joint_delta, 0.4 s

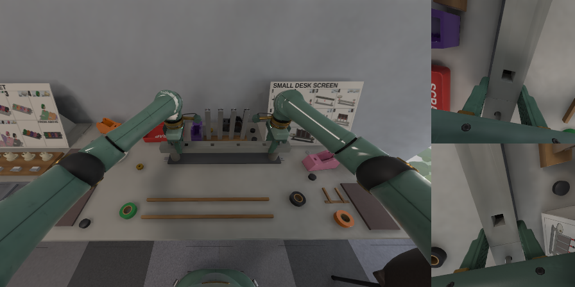R joints 69 30 -55 76 103 -124 -11, 576 -231 90, 0 0 -100, 100 1 0, 42. L joints 69 19 -55 74 101 -129 -1, 574 151 90, 0 1 -100, -100 -1 0, 42. Torso joints 293. Base. Head 0 47. Camera 164 0 548, 68 0 -73, 0 -100 0

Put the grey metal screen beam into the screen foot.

R499501500501499501499515 L496501505499496507491515 B500500500
